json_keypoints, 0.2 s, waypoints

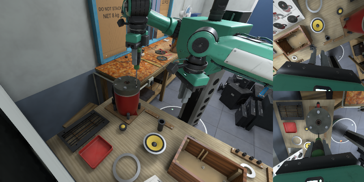R 582 47 368, 0 0 -100, -83 -56 0, 29. L 501 284 297, 0 0 -100, -22 -98 0, 15. Base. Camera 837 516 602, -39 -69 -61, -88 46 4
{"right": {"points": [581.9, 47.2, 487.6, 602.3, 61.2, 367.6, 561.9, 33.5, 367.5]}, "left": {"points": [501.5, 283.8, 417.5, 497.6, 266.3, 297.5, 505.4, 300.9, 297.5]}, "base": [0.0, 0.0, 0.000]}

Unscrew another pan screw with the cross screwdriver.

{"right": {"points": [583.5, 48.5, 483.6, 588.2, 57.3, 363.6, 578.6, 39.8, 363.6]}, "left": {"points": [501.9, 283.9, 417.1, 497.9, 266.5, 297.2, 505.7, 301.0, 297.1]}, "base": [0.0, -0.1, 0.000]}
